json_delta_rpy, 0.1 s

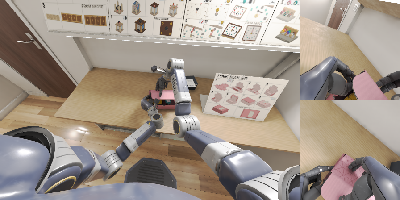R 579 12 929, -43 13 -89, 89 25 -39, 77, tips 15 1 124, 24 93 125, 6 92 125, -10 40 66, -21 39 60. L 563 73 874, 90 -19 -40, -19 -98 4, 2, tips 15 -36 125, 24 -53 126, 7 -52 126, -10 -42 58, -22 -41 53. Base. Camera 106 10 1472, 59 8 -81, 14 -99 0

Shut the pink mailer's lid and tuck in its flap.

{"left": {"grip": 0.08, "thumb": {"thumb_x": 0.2, "thumb_y": 1.6, "thumb_z": 0.1}, "index": {"index_x": 0.1, "index_y": -2.4, "index_z": 0.0}, "middle": {"middle_x": 0.0, "middle_y": -2.2, "middle_z": 0.0}}}
